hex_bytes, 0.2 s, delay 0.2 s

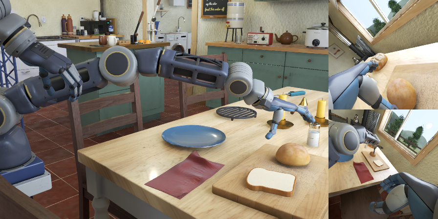R -218 152 683, 7 94 34, 98 0 -20, 44, tips 12 11 105, 18 68 106, 3 68 105, -11 68 102. L 354 308 852, 29 95 -9, -92 25 -29, 81, tips 13 31 89, 17 -110 90, 4 -111 90, -11 -111 88. Camera 423, 0 27 96, 100 0 0

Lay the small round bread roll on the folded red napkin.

80080080080080080072E8008008008008008008008008008008008007C98259107BF84D7A600080A7D682480081E81A80180F80680581A813
